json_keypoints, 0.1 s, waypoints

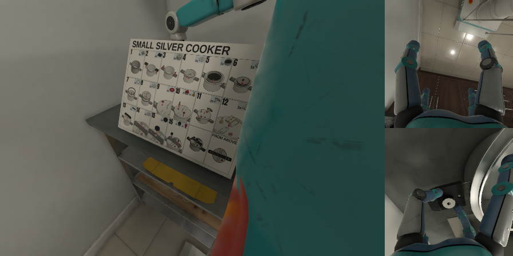R 493 -604 93, 0 -1 -100, -48 88 -1, 35, tips 0 -25 123, 98 0 106, 0 23 123, -92 0 112. L 300 297 168, 0 0 -100, -50 -87 0, 126, tips 0 73 123, 73 0 123, 0 -73 123, -73 0 123. Base. Head -60 38. Camera 119 -75 292, 39 -68 -62, -87 -50 0
{"right": {"points": [493.1, -603.1, 213.1, 506.4, -628.2, 93.3, 479.9, -580.1, 92.9], "thumb": [0.0, -24.9, 123.1], "index": [98.1, 0.0, 106.4], "middle": [0.0, 23.4, 123.4], "ring": [-92.0, 0.0, 112.2]}, "left": {"points": [299.7, 297.1, 287.9, 263.2, 234.1, 167.8, 336.2, 360.7, 168.1], "thumb": [0.0, 72.7, 123.1], "index": [72.8, 0.0, 123.1], "middle": [0.0, -72.8, 123.1], "ring": [-72.8, 0.0, 123.1]}, "base": [0.0, 0.0, 0.000], "head": [-1.046, 0.662]}

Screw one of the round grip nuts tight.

{"right": {"points": [493.0, -602.7, 212.7, 504.7, -625.0, 92.9, 481.6, -582.4, 92.5], "thumb": [0.0, -17.9, 124.1], "index": [98.6, 0.0, 106.0], "middle": [0.0, 19.4, 124.4], "ring": [-95.5, 0.0, 108.8]}, "left": {"points": [299.6, 297.2, 288.8, 263.5, 234.1, 168.6, 336.5, 360.7, 169.0]}, "base": [0.5, 0.0, 0.000], "head": [-1.044, 0.663]}
